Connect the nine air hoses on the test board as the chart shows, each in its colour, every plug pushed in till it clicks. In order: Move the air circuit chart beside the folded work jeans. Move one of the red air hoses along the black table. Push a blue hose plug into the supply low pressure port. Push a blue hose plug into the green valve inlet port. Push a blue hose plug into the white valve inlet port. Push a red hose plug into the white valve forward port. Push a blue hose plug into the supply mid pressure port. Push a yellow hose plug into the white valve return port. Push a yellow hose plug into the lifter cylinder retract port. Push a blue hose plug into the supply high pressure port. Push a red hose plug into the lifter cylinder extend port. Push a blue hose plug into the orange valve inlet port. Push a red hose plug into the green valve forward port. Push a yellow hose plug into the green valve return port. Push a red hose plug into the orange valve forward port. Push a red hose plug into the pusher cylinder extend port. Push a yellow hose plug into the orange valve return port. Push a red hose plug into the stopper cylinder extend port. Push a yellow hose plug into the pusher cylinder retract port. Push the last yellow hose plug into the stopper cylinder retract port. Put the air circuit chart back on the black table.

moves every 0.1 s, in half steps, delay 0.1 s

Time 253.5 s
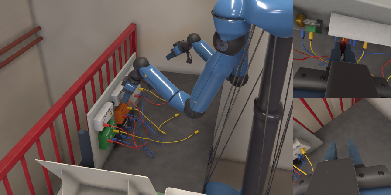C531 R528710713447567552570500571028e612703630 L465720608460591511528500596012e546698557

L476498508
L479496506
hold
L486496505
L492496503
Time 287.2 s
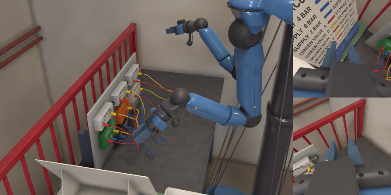C531 R530668711433535565569500572028e617694628 L486700505427567484479501598028e601693529

B463514503
B474510502
B487505501
hold
hold
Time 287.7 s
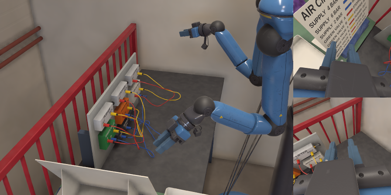C531 R546667698432534565569500573028e632694616 L503699492427566484478500598028e617693518

hold
hold
hold
hold
hold
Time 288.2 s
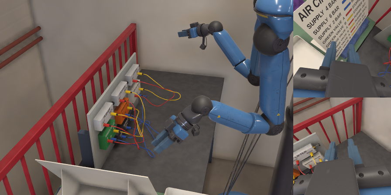C531 R544668699432535565569500573028e631694617 L502700493427567483478501598028e616693518

hold
hold
hold
R501502502 L498492494499500496500
R504502502 L498486487500496493500
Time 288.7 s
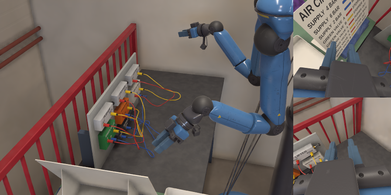C531 R544668699432535564569500573028e631694617 L502700493427567483478501598028e616693518

L490486483511486492500
L478494484528476491500
L467502485544468492500
L461508487554460495500
L459510488559456499500
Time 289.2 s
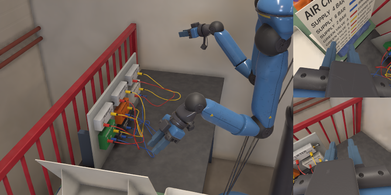C531 R545668699432535565569500573028e632694616 L498698489435575486462484591028e603694515

L460510490559456499500
L461506487558454497500
L462500486559454496500
L463496483559454496500
L464494482557454493500
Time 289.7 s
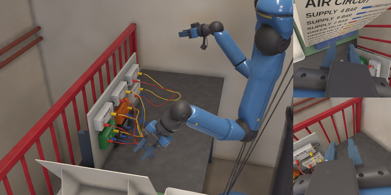C531 R544668699432535564569500573028e632694616 L486700485439579502430445546028e587693509

R500500500 L464490482558454492500
L467486479557454490500
L472486479556454488500
L473486477558456487500
L474480475559456486500
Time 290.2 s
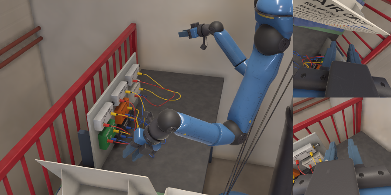C531 R544668699432535564569500573028e632694616 L477697480440578519420444479028e575690501

L474474472558456485500
L477474469557456483500
L482476469557458480500
L481472467557458480500
L478468467559458479500
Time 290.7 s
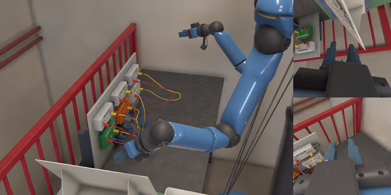C531 R544668699432535564569500573028e632694616 L471691472440571537435483426028e566684491

L481470464558460477500
L482476461556462479500
L470502465551462482500
L457530475542466486500
L452542498524478492500
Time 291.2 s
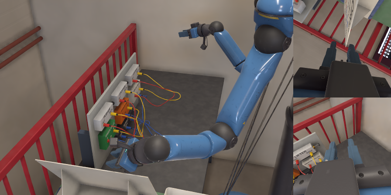C531 R544668699432535564569500573028e632694616 L464686462436559549469539413028e560678481

L451542518508490497500
L462534526
L475524521498498501500
L489510513
hold
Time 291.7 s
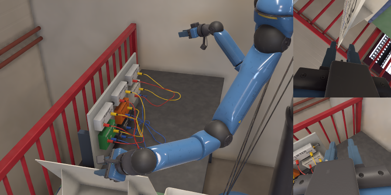C531 R544668699432535565569500573028e632694616 L453696465433556549480550416028e556676482

hold
hold
hold
hold
L487510509500502500500
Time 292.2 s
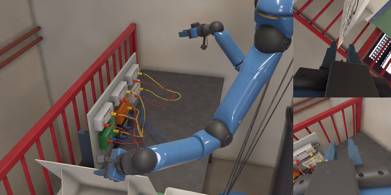C531 R544668699432535565569500573028e632694616 L453696465433556549480549415028e556676483

L473522520
L463530527500502500500
L460532527
L462530526
L468526521
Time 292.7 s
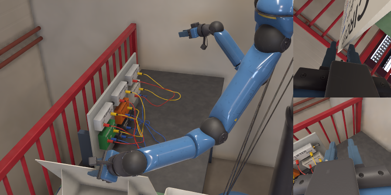C531 R544668699432535565569500573028e632694616 L445702470434556550478550416028e552674484

L479518515
L490510510500500500472
L496508508
hold
hold
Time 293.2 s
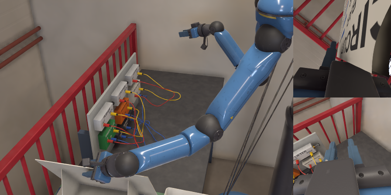C531 R545668699432535564569500573028e632694616 L441706473434556550478549416028e548671484

hold
hold
hold
hold
L500506503
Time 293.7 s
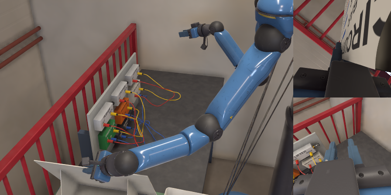C531 R545668699432535564569500573028e632694616 L440706474434557549479549415007e548671484

L500494503
L504482502
L528468497501502502500
L557462490500506500500
L587470486503510500500
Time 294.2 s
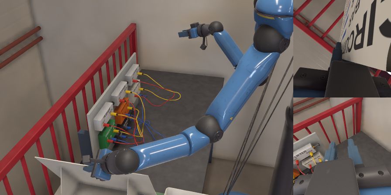C531 R544669699432535565569500573028e632694616 L442703474434556550478549416007e550673485

L605480485503512500500
L614490493501512502500
L615494505501514502500
L614498523503516500500
L612498537503516500500
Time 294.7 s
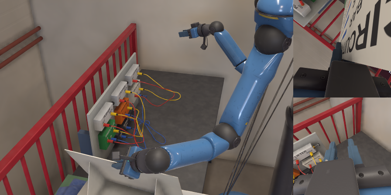C531 R545668699432535565569500573028e632694616 L470698472440557556469549418007e566683487

L610498551503516500500
L607496561503518500500
L596494573501520502500
L584492584502520503500
L568486599504524505500
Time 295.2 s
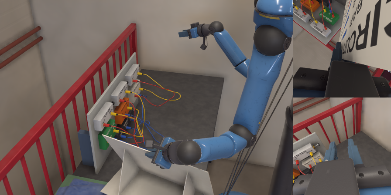C531 R544668699432535565569500573028e632694616 L498698486449556565457549424007e584692499

L554484607501526504500
L546488610502528503500
L543494612503532500500
L540494615503534500500
L535494618503534500500
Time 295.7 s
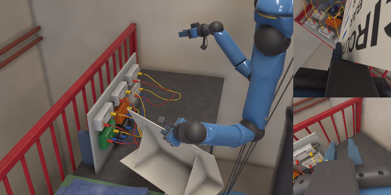C531 R544668699432535565569500573028e632694616 L513696515465555576438548437007e595694511

L531496616502534499500
L529498613500534500500
L532502611500534497500
L537506607499536496500
L541510606499538496500
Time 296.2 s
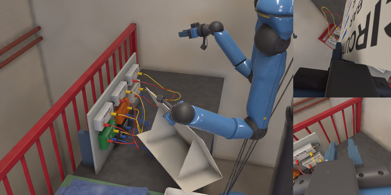C531 R544668699432535565569500573028e632694616 L521696547491555583422548460007e599694514

L542512608500538497500
L539512608500536497500
L535514608499536498500
L532518608500534500500
L533524605502532499500
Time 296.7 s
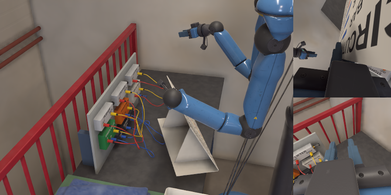C531 R544668699432535565569500572028e632694616 L531700577521556580414549488007e593694516

L533532602502532499500
L529536600500530500500
L528540599500526500500
L531544599500522500500
L532548598499516498500
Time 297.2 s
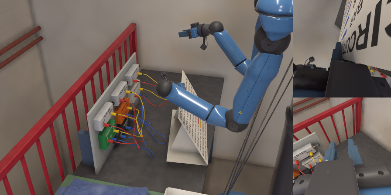C531 R544668699432535565569500572028e632694616 L539709605543556571414549514007e582692525

L527550594499510498500
L505550591
L477544584
L444524566
L418508548
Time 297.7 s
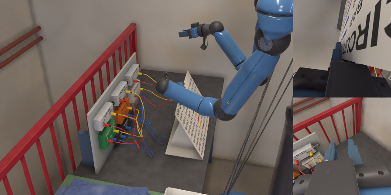C531 R545668699432535565569500573028e632694616 L542723630550555567416550521007e573687539

L412502532
L419500525
L434502519
L448504514
L463506510
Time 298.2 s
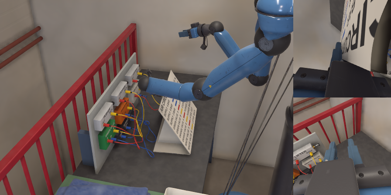C531 R544668699432535565569500573028e632694616 L521724640550555567416551521007e553671552

L475508506
L484512502
L488514501
hold
hold
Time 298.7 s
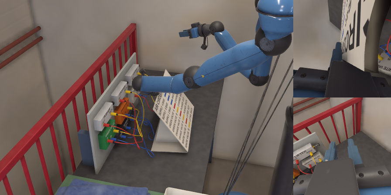C531 R545668699432535565569500573028e632694616 L516723641551554567417551522007e544660557

hold
hold
hold
hold
hold
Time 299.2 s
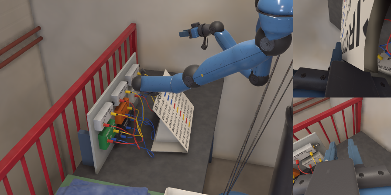C531 R545668699432535565569500573028e632694616 L515723641551554567417551522007e544660557

hold
hold
hold
L497508500
L497500500
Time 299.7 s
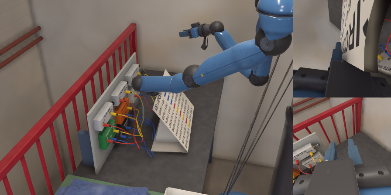C531 R545668699432535565569500573028e632694616 L515723641551554567417551522007e544660557

L496494501
L498488501
L503490500
hold
hold
